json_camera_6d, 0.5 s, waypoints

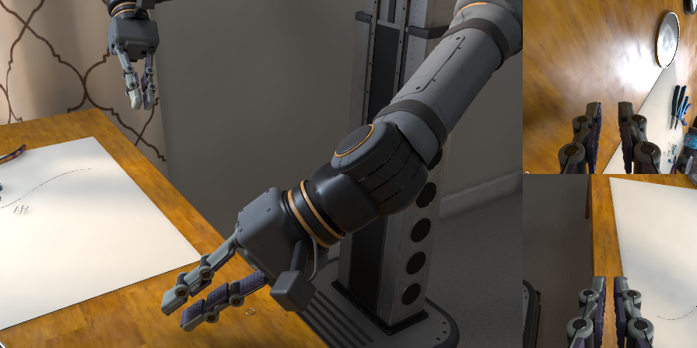R -195 -126 910, 21 91 -37, -88 1 -47, 7. L -72 129 548, -76 58 29, -65 -68 -35, 16. Camera 408, 0 -89 -45
{"right": {"position": [-0.195, -0.126, 0.910], "rotation": [0.418, -0.422, -0.805, -0.885, 0.014, -0.466], "gripper": 0.007}, "left": {"position": [-0.072, 0.129, 0.548], "rotation": [0.012, 0.454, -0.891, -0.648, -0.675, -0.353], "gripper": 0.016}}

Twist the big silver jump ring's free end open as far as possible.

{"right": {"position": [-0.195, -0.126, 0.910], "rotation": [0.418, -0.422, -0.804, -0.884, 0.014, -0.467], "gripper": 0.009}, "left": {"position": [-0.052, 0.120, 0.561], "rotation": [-0.441, 0.279, -0.853, -0.753, -0.632, 0.183], "gripper": 0.016}}
